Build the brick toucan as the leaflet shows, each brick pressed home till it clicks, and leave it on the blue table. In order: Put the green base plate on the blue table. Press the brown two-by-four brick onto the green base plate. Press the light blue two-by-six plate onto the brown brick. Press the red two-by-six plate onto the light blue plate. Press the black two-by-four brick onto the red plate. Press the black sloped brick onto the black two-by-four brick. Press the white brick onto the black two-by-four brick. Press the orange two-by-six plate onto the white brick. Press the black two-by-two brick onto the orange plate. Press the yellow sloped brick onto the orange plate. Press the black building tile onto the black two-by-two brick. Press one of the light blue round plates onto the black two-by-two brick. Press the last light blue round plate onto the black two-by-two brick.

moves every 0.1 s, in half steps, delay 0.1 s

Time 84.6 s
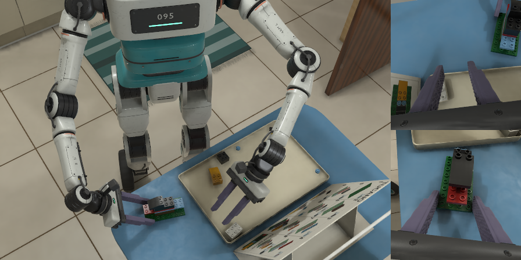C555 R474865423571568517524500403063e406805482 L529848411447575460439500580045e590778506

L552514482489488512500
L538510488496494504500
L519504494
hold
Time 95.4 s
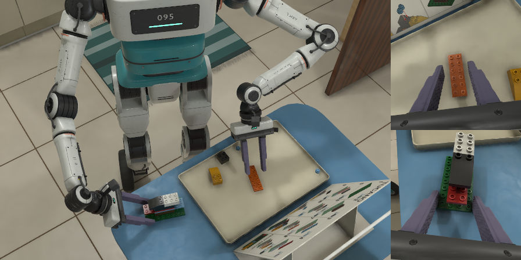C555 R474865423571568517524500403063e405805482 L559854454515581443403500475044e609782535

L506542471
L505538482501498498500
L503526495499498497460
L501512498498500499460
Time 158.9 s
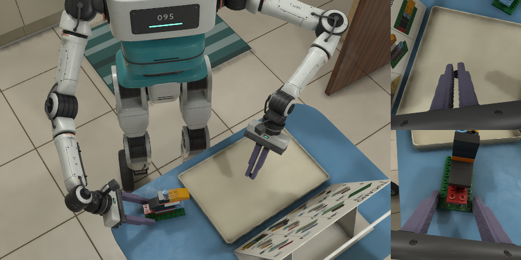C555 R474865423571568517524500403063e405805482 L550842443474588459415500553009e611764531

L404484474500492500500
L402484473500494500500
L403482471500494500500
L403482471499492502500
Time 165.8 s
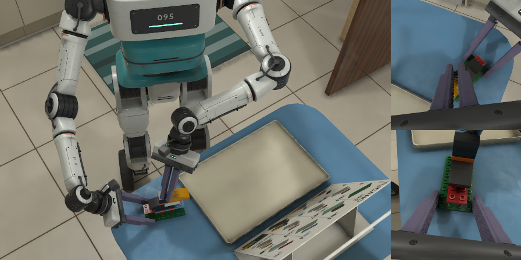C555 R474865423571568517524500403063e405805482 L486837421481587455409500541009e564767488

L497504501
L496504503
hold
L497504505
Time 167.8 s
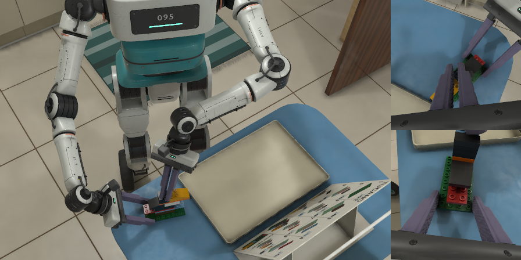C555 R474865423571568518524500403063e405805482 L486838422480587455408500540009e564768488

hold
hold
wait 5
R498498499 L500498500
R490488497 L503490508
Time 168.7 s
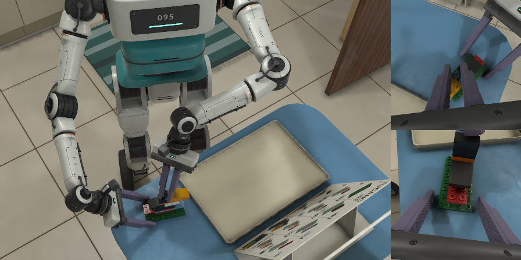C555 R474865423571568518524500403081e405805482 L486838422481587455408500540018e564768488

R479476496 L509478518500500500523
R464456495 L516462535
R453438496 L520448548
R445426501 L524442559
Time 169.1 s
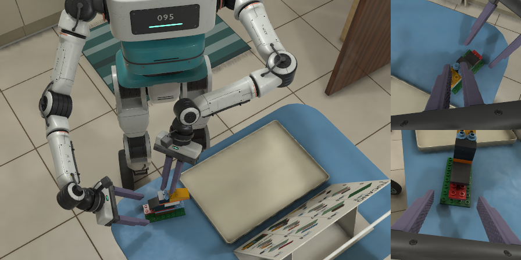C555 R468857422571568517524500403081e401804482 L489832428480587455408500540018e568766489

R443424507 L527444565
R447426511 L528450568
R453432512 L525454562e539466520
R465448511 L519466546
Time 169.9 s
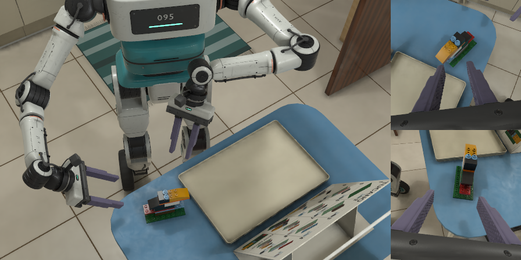C555 R451834425571568517524500403081e385798486 L497815447480587455408500540041e583755496

hold
hold
hold
hold
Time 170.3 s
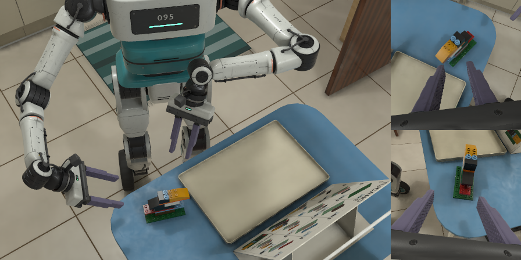C555 R451834425571568518524500403081e385798486 L497816447481587455408500540041e583755496

hold
hold
hold
hold
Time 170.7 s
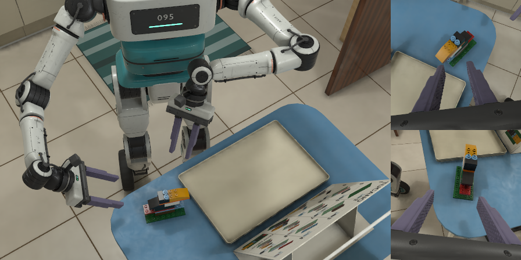C555 R451835425571568518524500403081e385798486 L497816447481587455408500540041e583755496

done
